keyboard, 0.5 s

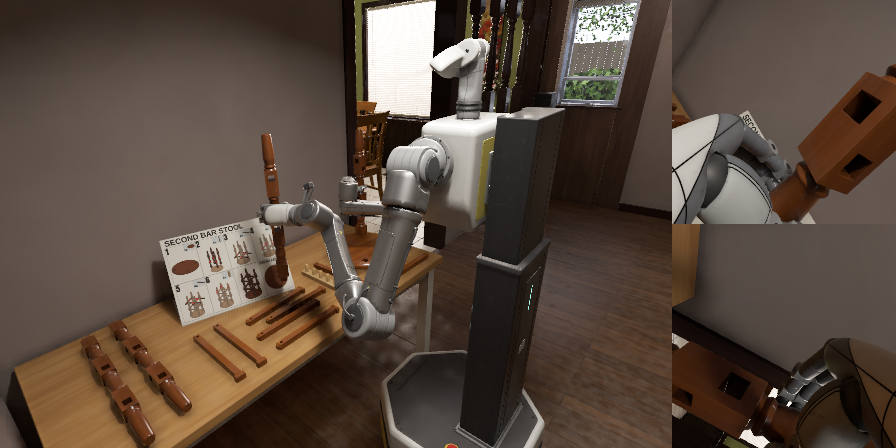R 89 536 1713, 69 18 70, -71 0 70, 27, tips 15 28 134, 24 72 135, 6 71 135, -11 72 131. L -225 446 1214, -21 26 94, 98 0 21, 28, tips 14 -26 134, 24 -69 135, 7 -71 135, -11 -71 131. Base. Camera 1411, -2 39 92, 100 4 0

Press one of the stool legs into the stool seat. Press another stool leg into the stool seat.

R> a1 r3 w1 x15 L> x15 middle 0 -1 1
